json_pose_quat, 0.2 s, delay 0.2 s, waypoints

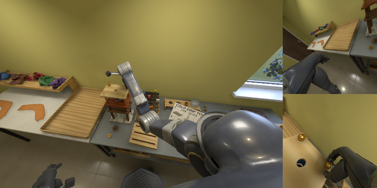R 652 -176 385, 0 0 -100, 93 -36 0, 31, tips 14 23 124, 24 69 125, 6 70 125, -10 40 62, -22 40 56. L 298 297 254, 12 3 -99, -95 -28 -13, 96, tips 15 12 123, 21 -106 124, 4 -106 125, -13 -107 122, -28 -104 102. Base. Head -26 46. Camera 106 -35 860, 63 -30 -72, -44 -90 0
{"right": {"position": [0.652, -0.176, 0.385], "rotation": [0.001, -0.823, -0.567, 0.002], "gripper": 0.031, "thumb": [0.014, 0.023, 0.124], "index": [0.024, 0.069, 0.125], "middle": [0.006, 0.070, 0.125], "ring": [-0.010, 0.040, 0.062], "little": [-0.022, 0.040, 0.056]}, "left": {"position": [0.298, 0.297, 0.254], "rotation": [0.051, -0.800, 0.597, -0.040], "gripper": 0.096, "thumb": [0.015, 0.012, 0.123], "index": [0.021, -0.106, 0.124], "middle": [0.004, -0.106, 0.125], "ring": [-0.013, -0.107, 0.122], "little": [-0.028, -0.104, 0.102]}, "base": [0.000, 0.000, 0.000], "head": [-0.450, 0.798]}

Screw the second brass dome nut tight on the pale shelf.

{"right": {"position": [0.652, -0.175, 0.385], "rotation": [0.002, -0.687, -0.726, 0.000], "gripper": 0.032, "middle": [0.007, 0.070, 0.126], "ring": [-0.010, 0.040, 0.065], "little": [-0.021, 0.040, 0.058]}}
